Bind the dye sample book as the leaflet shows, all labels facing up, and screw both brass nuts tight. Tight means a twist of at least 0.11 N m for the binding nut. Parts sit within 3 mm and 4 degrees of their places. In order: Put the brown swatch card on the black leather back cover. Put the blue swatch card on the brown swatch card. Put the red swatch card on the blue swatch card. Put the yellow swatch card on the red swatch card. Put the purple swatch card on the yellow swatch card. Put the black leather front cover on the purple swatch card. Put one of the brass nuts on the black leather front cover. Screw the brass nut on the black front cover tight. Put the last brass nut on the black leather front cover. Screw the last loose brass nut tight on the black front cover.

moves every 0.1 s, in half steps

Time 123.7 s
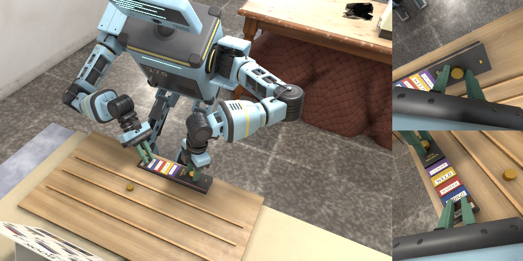C541 R479731469549573453431500428016e400722543 L518728453500600500550500413033e590664480

L500502500500416500500
L500500500500396500500e500492502
L500500500502394500500
L498500498502394500500
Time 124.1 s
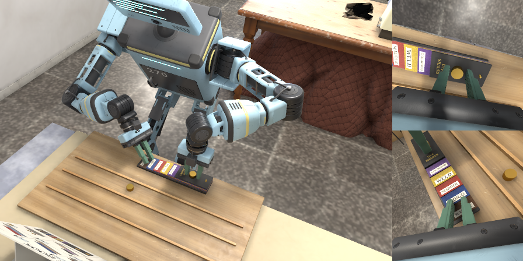C541 R479731469549573453431500428016e400723542 L518728453500600500595500470033e590664480

L500500498500392500500e498494500
L500502500500392500500
L500500500500392502500
L500502498500392502500e498498500
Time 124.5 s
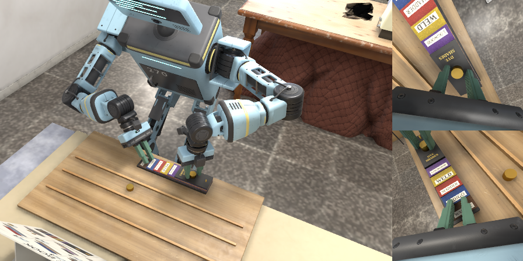C541 R479731469549573453431500428016e400722543 L518728453500600500588500548033e590663480

L500500498500392500500
L498500500502392500500e498494500
L500500500502392500500
L500502498500394500500e496490500
